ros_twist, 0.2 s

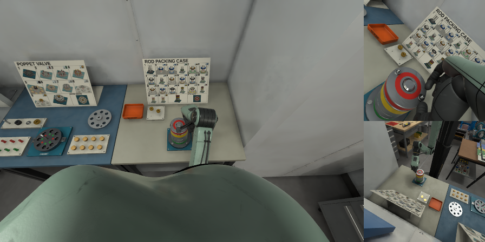R 452 253 175, 0 0 -100, 63 78 0, 17, tips 22 31 129, 23 81 130, 8 52 89, -13 48 80. Base. Head 34 58. Camera 87 39 878, 44 30 -85, 56 -83 0

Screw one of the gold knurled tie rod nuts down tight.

twist: {linear: {x: 0.000, y: 0.000, z: 0.050}, angular: {x: 0.00, y: 0.00, z: 0.00}}
gripper: {position: 0.017}
thumb: {thumb_x: 0.000, thumb_y: 0.000, thumb_z: 0.000}
index: {index_x: 0.000, index_y: 0.000, index_z: 0.000}
middle: {middle_x: 0.000, middle_y: 0.000, middle_z: 0.000}
ring: {ring_x: 0.000, ring_y: 0.000, ring_z: 0.000}
cmd_vel: {linear: {x: 0.000, y: 0.000}, angular: {z: 0.00}}
head: {pan: 0.00, tilt: 0.00}
